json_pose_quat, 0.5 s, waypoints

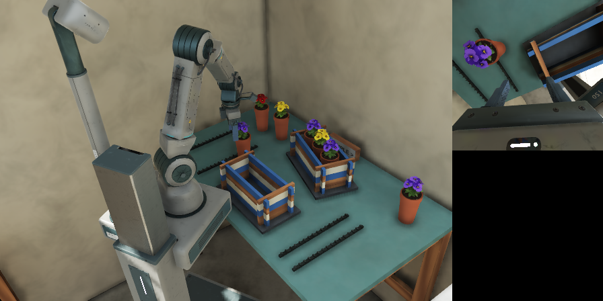R 427 -11 1007, -1 1 -100, -77 -63 0, 72. Base. Camera -757 -704 1913, 69 43 -59, 47 -88 -9
{"arm": {"position": [0.427, -0.011, 1.007], "rotation": [0.001, -0.903, 0.429, 0.006], "gripper": 0.072}, "base": [0.000, 0.000, 0.000]}

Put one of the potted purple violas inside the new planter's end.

{"arm": {"position": [0.531, 0.039, 1.014], "rotation": [0.001, -0.789, 0.614, 0.005], "gripper": 0.094}}
